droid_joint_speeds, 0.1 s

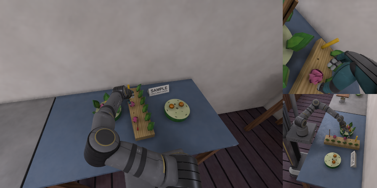R joints -72 69 -73 98 54 35 6, 550 88 105, -7 -20 -98, 94 -34 0, 47, tips 12 9 105, 17 69 105, 4 69 105. Torso joints 591. Base. Camera 17 142 742, 66 -15 -73, -23 -97 0

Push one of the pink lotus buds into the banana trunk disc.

[0.08, 0.20, 0.19, -0.04, 0.20, -0.17, -0.02, 0.43, 0.000, 0.000, 0.000, 0.000, 0.000, 0.000, 0.000, 0.000, 0.000, -0.002, 0.000, 0.000, 0.00]
